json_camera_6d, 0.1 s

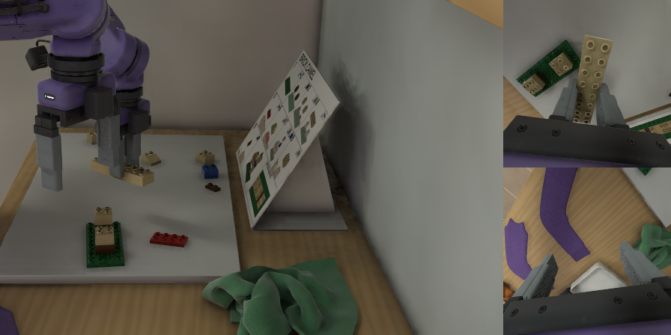R -224 0 1012, -4 93 37, 53 -29 80, 94. L -234 -1 1418, -5 93 37, 55 -28 78, 30. Base. Camera 662, 5 -93 -37
{"right": {"position": [-0.224, 0.000, 1.012], "rotation": [-0.850, -0.225, 0.477, 0.526, -0.290, 0.800], "gripper": 0.094}, "left": {"position": [-0.234, -0.001, 1.418], "rotation": [-0.831, -0.239, 0.502, 0.554, -0.283, 0.783], "gripper": 0.030}, "base": [0.000, 0.000, 0.000]}

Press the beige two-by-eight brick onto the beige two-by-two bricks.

{"right": {"position": [-0.224, 0.000, 1.012], "rotation": [-0.850, -0.225, 0.477, 0.526, -0.290, 0.800], "gripper": 0.094}, "left": {"position": [-0.242, 0.006, 1.394], "rotation": [-0.698, -0.292, 0.654, 0.715, -0.227, 0.662], "gripper": 0.000}, "base": [0.000, 0.000, 0.000]}
